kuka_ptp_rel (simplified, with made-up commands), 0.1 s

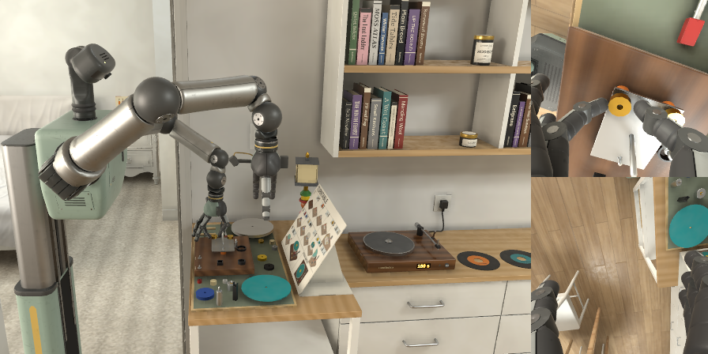R joints 133 25 -121 85 -84 38 52, 571 -198 453, 0 0 -100, 0 100 0, 126, tips 0 -75 145, 23 74 147, 0 74 147, -23 74 147. L joints 74 74 -100 108 -69 -10 -38, 395 413 79, -5 -1 -100, 95 32 -5, 26, tips 0 24 145, 23 -78 145, 0 -19 147, -23 -78 145. Torso joints 830. Base. Camera 519 -1476 954, 4 95 -32, 100 -3 2

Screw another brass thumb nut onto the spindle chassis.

R: PTP_REL {A1 -0.10, A2 0.04, A3 0.00, A4 0.06, A5 0.09, A6 -0.09, A7 0.07}
L: PTP_REL {A1 0.93, A2 0.21, A3 -1.43, A4 0.25, A5 1.03, A6 0.10, A7 11.22}
L: GRIP(29.8)
L: SET_thumb({thumb_x 0.0, thumb_y -1.2, thumb_z 0.1})
L: SET_index({index_x 0.0, index_y -3.2, index_z -1.1})
L: SET_ring({ring_x 0.0, ring_y -3.2, ring_z -1.1})
SET_torso({t1 0.9})
